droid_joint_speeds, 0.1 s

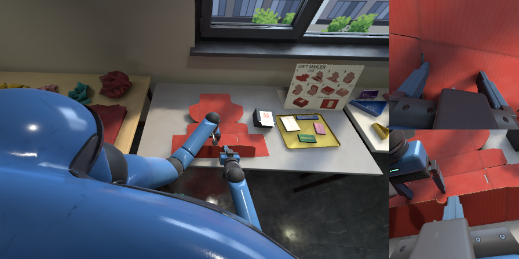R joints -33 -10 99 -12 -32 14, 489 23 825, 76 37 -53, 43 -90 0, 0. L joints -10 16 79 0 -94 36, 526 135 775, 1 0 -100, 43 -90 0, 94. Torso joints 684. Base. Camera 88 28 1596, 48 23 -84, 43 -90 0

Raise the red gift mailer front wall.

[0.03, 0.22, -0.17, 0.15, -0.31, -0.15, 1.00, 0.00, 0.00, 0.00, 0.00, 0.00, 0.00, 0.00, 0.000, 0.000, 0.000, 0.00]
